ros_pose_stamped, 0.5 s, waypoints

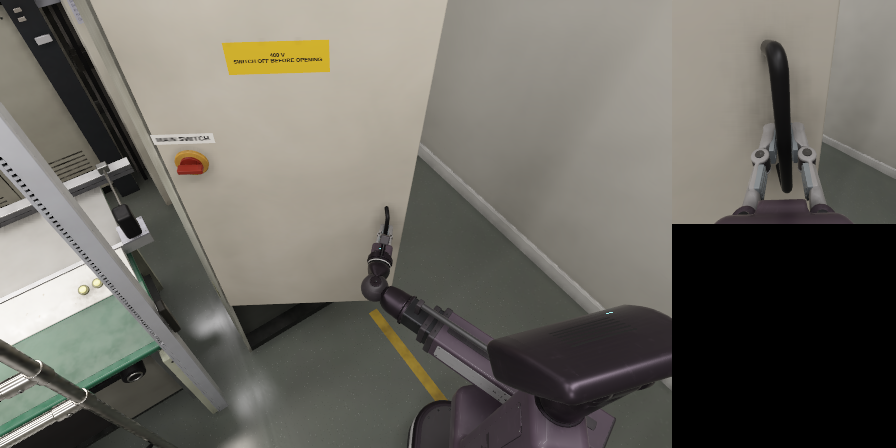R 483 463 1070, 100 -2 -1, -2 -100 0, 11. Camera -275 446 2124, 57 13 -81, 20 -98 -1
pose: {position: {x: 0.4826, y: 0.4630, z: 1.0702}, orientation: {x: 0.709, y: -0.006, z: 0.705, w: 0.007}}
gripper: {position: 0.0109}

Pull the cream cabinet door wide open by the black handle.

pose: {position: {x: 0.4193, y: 0.4528, z: 1.0711}, orientation: {x: 0.708, y: -0.044, z: 0.704, w: 0.046}}
gripper: {position: 0.0003}
